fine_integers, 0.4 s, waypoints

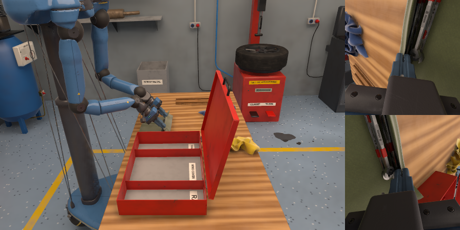R 456 -53 52, 69 1 -72, 72 1 69, 2. L 455 98 49, 68 0 -73, -73 0 -68, 2. Base. Camera 638 -1436 834, -8 89 -45, 100 7 -4
45605,-5286,5235,17703,17866,7161,225,45496,9778,4907,-17845,17757,-7032,219,0,0,0

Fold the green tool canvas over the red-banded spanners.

45012,-5280,4613,17496,17712,7321,121,44897,9807,4355,-17640,17552,-7273,0,-2,-9,0
